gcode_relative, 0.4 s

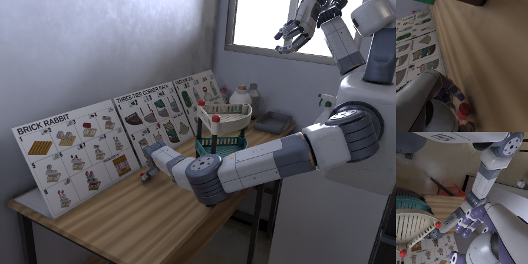R 317 25 558, 79 -2 -61, -47 62 -63, 30, tips 15 24 124, 24 69 125, 6 70 125, -10 40 66, -22 39 60. L 733 87 17, 61 3 -79, -5 100 0, 24, tips 15 -20 124, 15 -74 125, 6 -43 74, -10 -40 66, -22 -39 60. Camera 32 1022 659, 44 -82 -36, -87 -49 6

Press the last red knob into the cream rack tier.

T1 G91 G1 X0.0 Y0.0 Z0.0 A0.0 B0.0 C0.0 S30.5
T2 G91 G1 X0.0 Y0.2 Z-0.3 A0.0 B0.0 C0.0 S16.1
T2 M100 (thumb) -0.4 -5.4 0.0
T2 M100 (index) -1.3 5.2 0.3
